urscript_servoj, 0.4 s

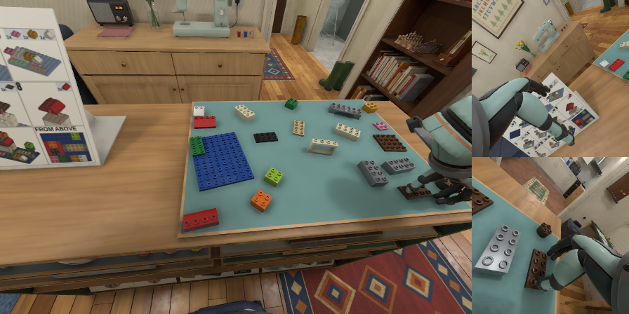R joints 114 116 -98 131 -155 143 -90, 366 -472 21, 0 0 -100, -37 -93 0, 46, tips 13 10 104, 17 69 105, 3 68 105. L joints 131 84 -55 95 145 -135 94, 503 277 332, 0 0 -100, -100 0 0, 81, tips 13 10 103, 18 -89 104, 3 -90 105. Torso joints 106. Base. Head -9 32. Camera 250 -14 346, 63 -13 -77, -14 -99 5
servoj([1.9873, 2.0215, -1.7022, 2.2909, -2.7070, 2.5043, -1.5625]) # right
rq_move(110) # right
set_thumb([0.013, 0.010, 0.104]) # right
set_index([0.017, 0.069, 0.105]) # right
set_middle([0.003, 0.068, 0.105]) # right
servoj([2.2901, 1.4669, -0.9585, 1.6661, 2.5300, -2.3612, 1.6358]) # left
rq_move(0) # left
set_thumb([0.013, 0.010, 0.103]) # left
set_index([0.018, -0.089, 0.104]) # left
set_middle([0.003, -0.090, 0.105]) # left
set_torso([0.106])
set_base([0.000, 0.000, 0.0000])
set_head([-0.1490, 0.5511])

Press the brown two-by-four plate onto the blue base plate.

servoj([1.9868, 2.0211, -1.7038, 2.2904, -2.7064, 2.5017, -1.5607]) # right
set_thumb([0.012, 0.010, 0.104]) # right
set_index([0.017, 0.068, 0.105]) # right
set_base([0.000, 0.000, 0.0004])
